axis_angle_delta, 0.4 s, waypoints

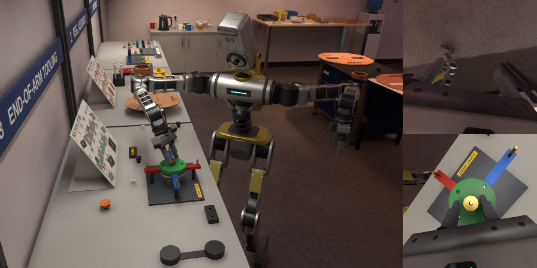R 459 -186 124, 6 43 -90, 99 -14 0, 44. L 199 469 187, 0 0 -100, 99 15 0, 110. Base. Camera 1658 371 877, -85 -30 -43, -35 94 2

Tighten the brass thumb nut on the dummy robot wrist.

right position: -0.2 0.0 -0.1; rotation: -0.25 0.00 0.97 16.8
left position: 0.1 0.0 0.0; rotation: 0.17 -0.16 -0.97 0.4
base: -0.1 0.0 0.0
